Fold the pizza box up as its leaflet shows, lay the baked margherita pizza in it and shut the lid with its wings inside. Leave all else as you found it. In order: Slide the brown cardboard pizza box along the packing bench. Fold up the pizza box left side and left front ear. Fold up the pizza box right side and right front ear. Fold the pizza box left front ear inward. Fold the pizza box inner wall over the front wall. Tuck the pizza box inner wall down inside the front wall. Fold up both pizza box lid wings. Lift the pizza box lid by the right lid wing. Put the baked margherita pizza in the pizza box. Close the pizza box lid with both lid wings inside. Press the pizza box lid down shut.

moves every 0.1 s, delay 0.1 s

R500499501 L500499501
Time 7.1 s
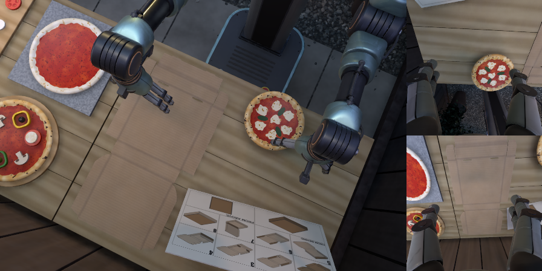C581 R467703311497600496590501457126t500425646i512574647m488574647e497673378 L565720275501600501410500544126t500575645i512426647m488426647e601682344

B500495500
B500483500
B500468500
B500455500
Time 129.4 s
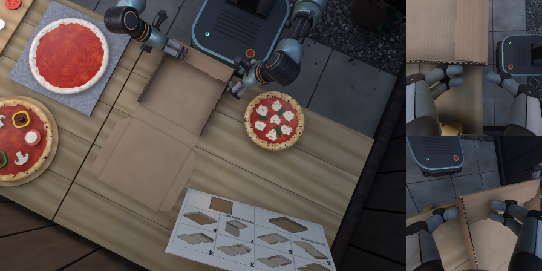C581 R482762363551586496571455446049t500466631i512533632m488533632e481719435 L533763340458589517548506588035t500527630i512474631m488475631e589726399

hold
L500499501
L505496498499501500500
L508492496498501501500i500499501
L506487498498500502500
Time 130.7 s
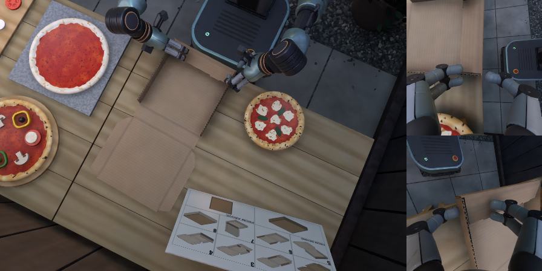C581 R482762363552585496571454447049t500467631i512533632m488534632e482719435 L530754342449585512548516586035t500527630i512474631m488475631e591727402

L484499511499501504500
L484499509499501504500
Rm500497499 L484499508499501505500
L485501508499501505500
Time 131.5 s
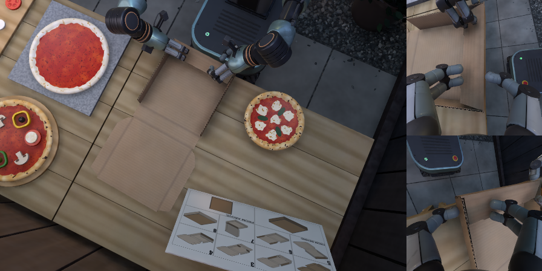C581 R483762363552585496571454447050t500466631i512533632m488534632e482719435 L517756349439578511548525584035t500527630i512474631m488475631e583728411

R500500502 L498507502
Rm500497500 L500506501501500499500
R499499503 L501505501
R498499503 L501504501501500499500
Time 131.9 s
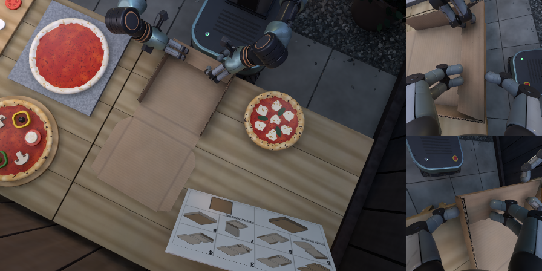C581 R482762363552585496571454447049t500466631i512533632m488533632e482719435 L516759349439578512548525584035t500527630i512474631m488475631e582728412

L502505502502500499500
Rm500501500 L502506502503500499500
R500498500 L502507503503500499500
Rm500502500 L502506503503500498500m500500501
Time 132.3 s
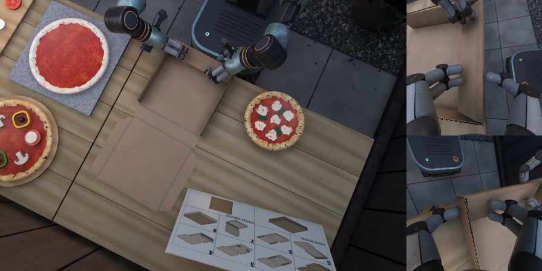C581 R482762364552585496571454447049t500466631i512533632m488531632e481719436 L516760350439578513549523584035t500527630i512474631m488474630e582728411

L502505503
L502504502502500499500
hold
hold
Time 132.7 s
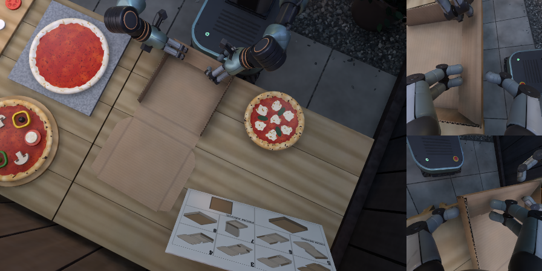C581 R482762364552585496571454447049t500466631i512533632m488533632e481719436 L516761350440579515549521585036t500527630i512474631m488474630e582727411

Lt500499500i500501500m500500501
L501503502502499499500t500491500i500510500
L501504502504499498500t500488500i500512500
L501504502504500497500t500490500i500511500m500500501
L501504501504500498500t500504499
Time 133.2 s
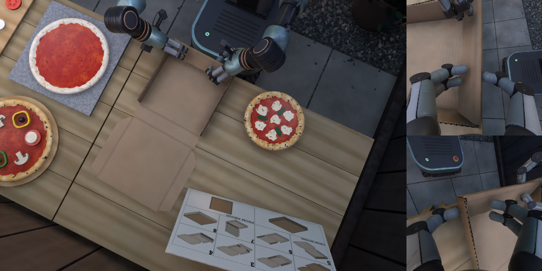C581 R482762364552585496571454447049t500466631i512533632m488533632e481719436 L516762350441579517549518586026t500521630i512481631m488472630e581727410

L500505501504500498500t500503498i500502498m500502499
L501506502505500497500t500500498i500503498m500504499
L502506503505500497500t500499499m500503499
L503505504504500498500
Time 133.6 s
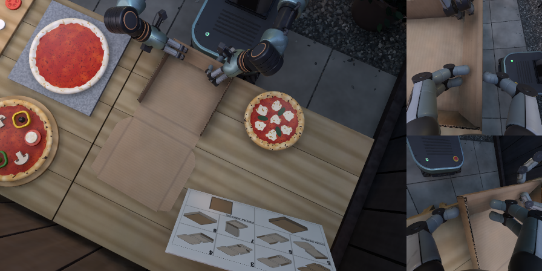C581 R482762364552585496571454447049t500466631i512533632m488533632e481719436 L516762350444580521549512586025t500522629i512485629m488474630e580727408

L504505504504500498500
L503504504504500497500
L502504503504500497500m500501500
L502504503504500498500t500498499i500503500m500502500
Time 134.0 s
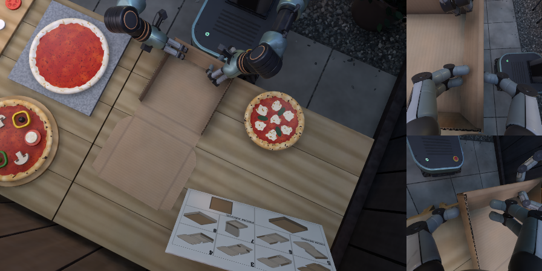C581 R482762364552585496571454447049t500466631i512533632m488533632e481719436 L516763351446580525549506587026t500522629i512485629m488474630e580726406

hold
L502503503
hold
Lt500499500
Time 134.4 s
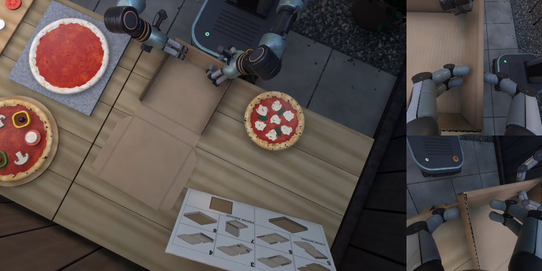C581 R482762364552585496571454447049t500466631i512533632m488533632e481719436 L516763351447580527549503587024t500521628i512485629m488475630e580726405

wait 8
Li500501500m500501500
Lt500501500i500501500m500500501
L501503502498500500500t500502500i500499500m500498500
L501505502495500501500i500499500
L502505501492500502500
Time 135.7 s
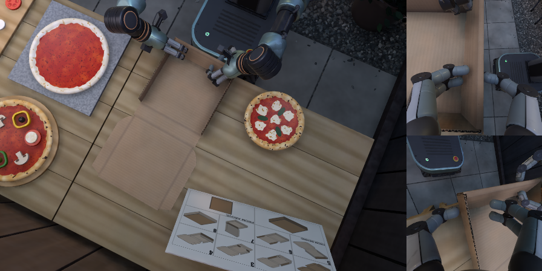C581 R482762364552585496571454447049t500466631i512533632m488533632e481719436 L516763351446581525549506587027t500523628i512484629m488474630e580726406

L502505501490500502500
L501505501490500502500m500502500
L501506500490500502500t500499500m500504500
L501506500493500502500m500505500
